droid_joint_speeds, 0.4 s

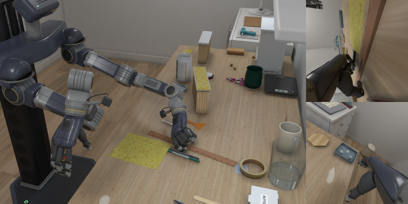R joints 1 79 33 79 -75 -111 29, 475 -472 902, 8 6 -99, -11 -99 -7, 96, tips 15 -12 123, 21 106 124, 4 106 125, -13 107 122, -28 104 102. L joints -11 79 -48 17 91 -48 -118, 754 -108 746, 73 -20 -66, 26 96 0, 29, tips 16 -16 107, 16 -78 108, 6 -43 75, -10 -40 66, -22 -39 60. Torso joints 332. Camera 919 -1121 1531, -26 83 -50, 95 30 0

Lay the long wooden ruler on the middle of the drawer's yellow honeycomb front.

[0.00, 0.00, 0.00, -0.01, 0.00, 0.00, 0.00, 0.00, 0.000, 0.000, 0.000, 0.000, 0.000, 0.000, 0.000, 0.000, 0.000, 0.000, 0.000, 0.000, 0.000, 0.000, 0.000, -0.02, -0.01, 0.03, -0.06, 0.02, 0.01, -0.07, 0.72, 0.003, -0.008, 0.000, -0.001, 0.011, 0.000, 0.000, 0.000, 0.000, 0.000, 0.000, 0.000, 0.000, 0.000, 0.000, 0.000]
